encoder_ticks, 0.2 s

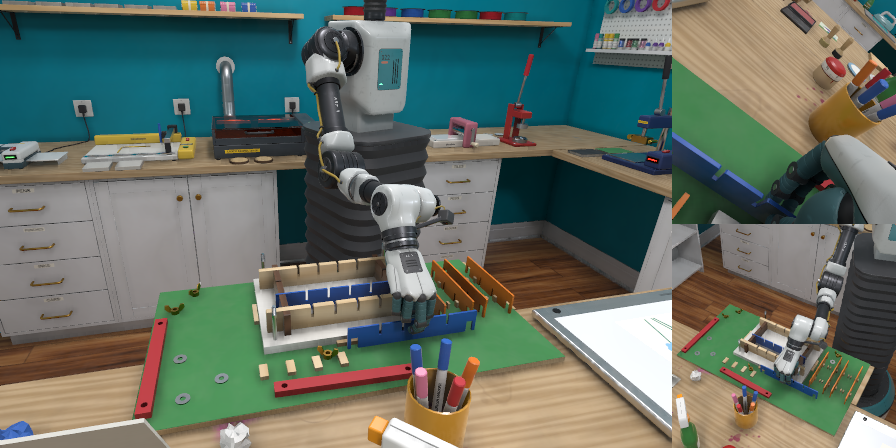R joints 29 12 68 -1 -62 18, 593 -361 48, 0 0 -100, 94 -34 0, 1, tips 15 38 125, 24 54 126, 6 54 126, -10 40 66, -21 39 59. Torso joints 462. Base. Camera 1050 -858 522, -76 52 -39, 56 83 2
2375,2180,2824,2040,1342,2251,1,15,38,125,24,54,126,6,54,126,-10,40,66,-21,39,59,462,0,0,2048

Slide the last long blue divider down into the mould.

2375,2180,2824,2040,1342,2250,0,16,44,123,23,50,124,6,53,124,-10,40,66,-21,39,59,462,0,0,2048
